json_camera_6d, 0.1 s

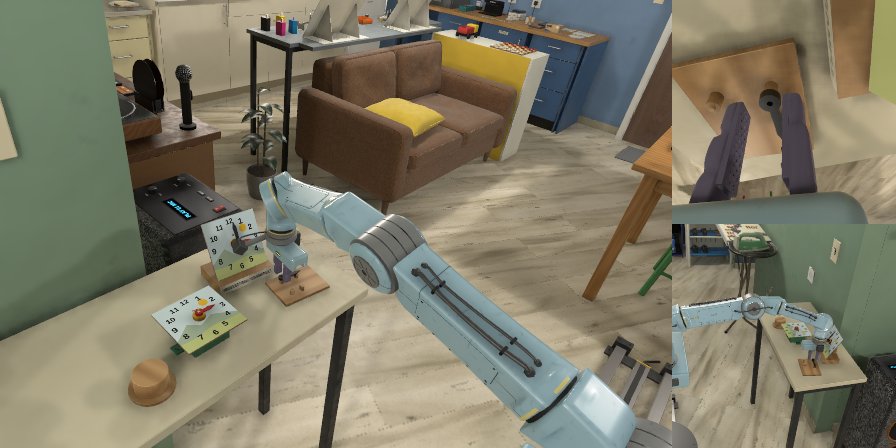R -128 103 1072, -9 83 55, -62 -48 62, 25. Base. Camera 729, 10 -83 -55
{"arm": {"position": [-0.128, 0.103, 1.072], "rotation": [-0.782, 0.281, -0.557, -0.616, -0.484, 0.622], "gripper": 0.025}, "base": [0.000, 0.000, 0.000]}

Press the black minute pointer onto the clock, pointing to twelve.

{"arm": {"position": [-0.128, 0.110, 1.074], "rotation": [-0.782, 0.281, -0.556, -0.616, -0.485, 0.621], "gripper": 0.025}, "base": [0.000, 0.000, 0.000]}
